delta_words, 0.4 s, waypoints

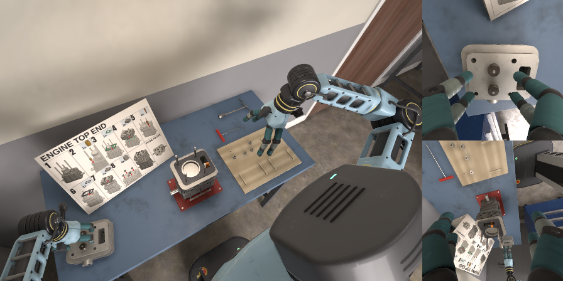R 182 579 396, -30 95 -8, 25 0 -97, 112, tips 19 -66 131, 19 66 131, -19 66 131, -19 -66 131. L -403 836 122, 0 100 0, 96 0 28, 59, tips 19 38 131, 19 -37 131, -19 -37 131, -19 37 131. Base. Camera 923, 5 84 54, 100 -6 0

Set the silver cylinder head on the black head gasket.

R right 0 tipaway 0t500500500i500500500m500499500r500500500 L right 1 down 23 tipaway 0 close 26t500483499i500520497m500520497r500480497 B500500500
